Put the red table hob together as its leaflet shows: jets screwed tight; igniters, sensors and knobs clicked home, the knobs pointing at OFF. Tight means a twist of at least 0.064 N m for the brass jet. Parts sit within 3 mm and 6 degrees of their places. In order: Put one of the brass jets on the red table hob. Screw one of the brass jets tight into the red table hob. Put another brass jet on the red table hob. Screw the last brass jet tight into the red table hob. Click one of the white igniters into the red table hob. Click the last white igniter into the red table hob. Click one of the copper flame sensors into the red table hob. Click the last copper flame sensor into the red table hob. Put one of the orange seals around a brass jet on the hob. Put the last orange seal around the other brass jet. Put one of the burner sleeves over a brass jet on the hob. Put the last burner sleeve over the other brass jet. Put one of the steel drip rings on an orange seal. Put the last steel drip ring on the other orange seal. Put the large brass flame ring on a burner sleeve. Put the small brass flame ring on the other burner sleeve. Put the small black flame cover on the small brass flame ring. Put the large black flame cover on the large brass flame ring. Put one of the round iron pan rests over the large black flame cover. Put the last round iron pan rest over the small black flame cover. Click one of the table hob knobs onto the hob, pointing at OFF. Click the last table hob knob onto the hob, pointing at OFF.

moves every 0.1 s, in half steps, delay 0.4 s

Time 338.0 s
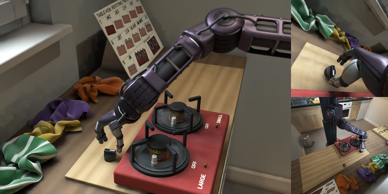C529 R478631421500600500425500567047t513510605i520570605m505569606r492534555l482533550e547562443

R496522501
R496530501
R498526499
R500522500
R500514500
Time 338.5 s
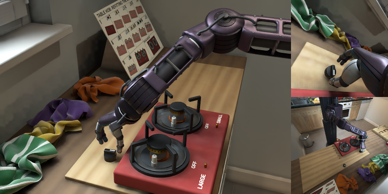C529 R478632421500600500425500566047t513510605i520570605m505569606r492534555l482533550e547562443

R501510498
R503506499
hold
hold
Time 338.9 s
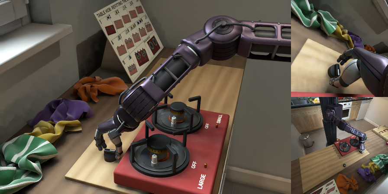C529 R477637421500600500425500566047t513510605i520570605m505569606r492534555l482533550e546566441

R501498498
Rt500505500i500495500m500495500
hold
Ri500495500m500495500
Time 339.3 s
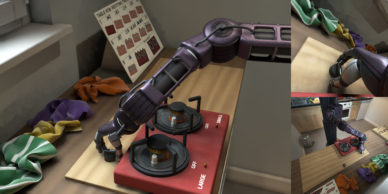C529 R477639421500600500425500566047t513510605i520570605m505569606r492534555l482533550e546567441

Rt500504500i500495500m500494500
Rt500504500i500495500m500494500
Rt500504500i500495500m500494500
Rt500505500i500495500m500494500
Rt500500499i500495500m500499500
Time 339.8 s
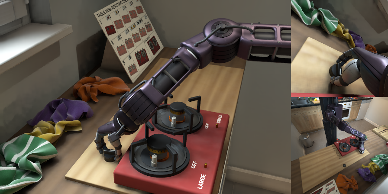C529 R477639421500600500425500566038t513514605i520565605m505565606r492534555l482533550e546567441

Rt500502499i500499500m500498499
Rt501513497i499495498m500494497r500500499
Rt502525493i499491497m500489495r500500497l501500498
Rt503532489i498486495m500486494
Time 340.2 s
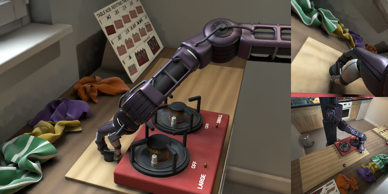C529 R477639421500600500425500566030t513517605i520560605m505559606r492534555l482533550e546567441

Rt502530490i498486496
Rr500500498l501500498
Rm499486495r500500498
Rr500500498l500500498
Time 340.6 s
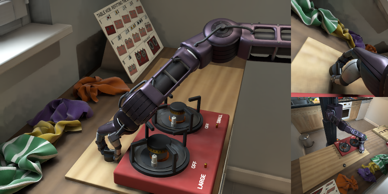C529 R477639421500600500425500566027t513518604i520558605m505557605r492534554l482533549e546567441

hold
Rr500500498l500500498
hold
R503496499
